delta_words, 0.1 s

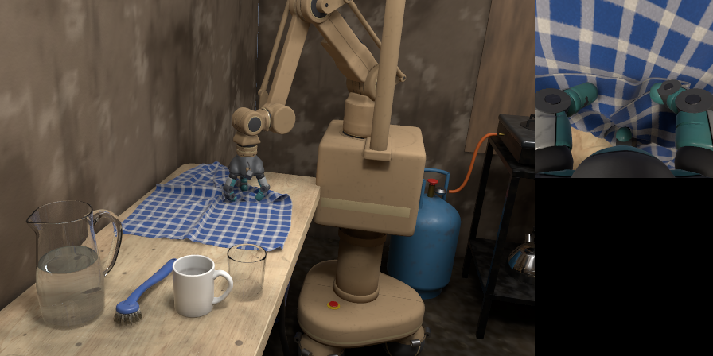R -44 570 1401, 0 100 0, -92 -1 39, 71, tips 0 -43 119, 38 22 119, -44 25 118. Camera 592, 1 35 94, 100 -4 0

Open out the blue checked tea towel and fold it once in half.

R right 2 near 1 tipaway 0 close 42t500517494i477487490m526485492
